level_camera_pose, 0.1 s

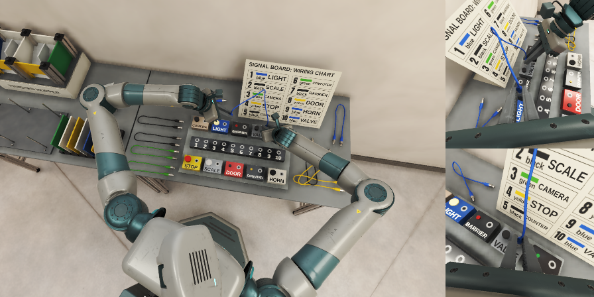R 206 1083 511, -15 81 57, 97 0 26, 13. L 26 954 507, 55 82 15, 26 0 -97, 12. Base. Camera 1157, 0 94 35, 100 0 0
R552771378485581557597500526013 L506738377555582515526500403012 B500500500

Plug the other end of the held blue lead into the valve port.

R552773378485581557597500526000 L506738377555582515526500403000
